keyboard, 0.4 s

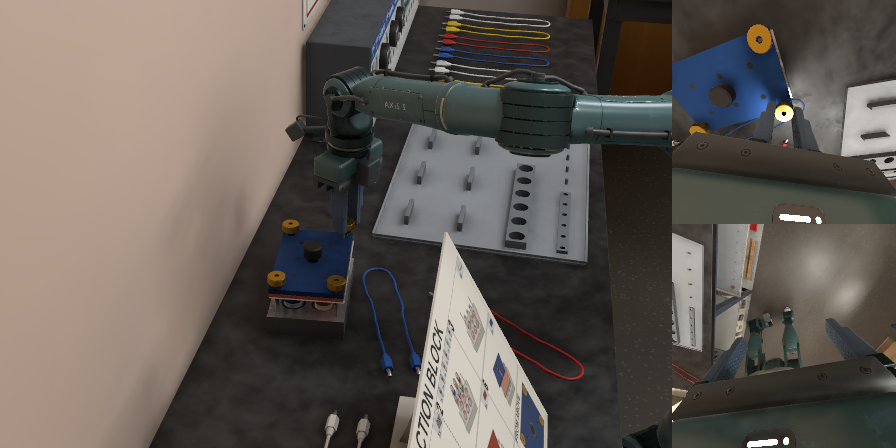R 781 562 1644, 0 100 0, 94 0 35, 110. L 29 781 1283, -1 100 0, 59 0 81, 24. Base. Camera 889, 1 52 85, 100 -2 0

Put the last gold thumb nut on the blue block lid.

L> f6 x6
